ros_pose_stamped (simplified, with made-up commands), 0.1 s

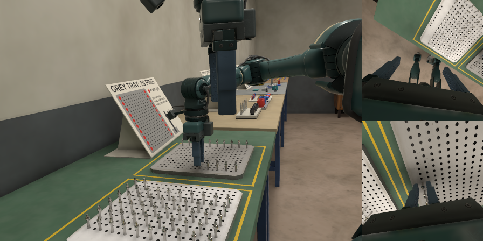R 431 -277 40, 0 0 -100, -32 -95 0, 20. L 397 126 268, 0 0 -100, 0 -100 0, 110. Base. Camera 436 520 319, 5 -98 -19, -100 -4 -7
right_pose: {position: {x: 0.4308, y: -0.2770, z: 0.0404}, orientation: {x: -0.987, y: 0.162, z: 0.001, w: 0.000}}
right_gripper: {position: 0.0203}
left_pose: {position: {x: 0.3973, y: 0.1258, z: 0.2684}, orientation: {x: 1.000, y: 0.001, z: 0.000, w: 0.000}}
left_gripper: {position: 0.1100}
base: {forward: 0.0000, left: 0.0000, turn_left: 0.000}

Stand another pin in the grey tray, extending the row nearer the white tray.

right_pose: {position: {x: 0.4308, y: -0.2770, z: 0.0544}, orientation: {x: -0.987, y: 0.162, z: 0.001, w: 0.001}}
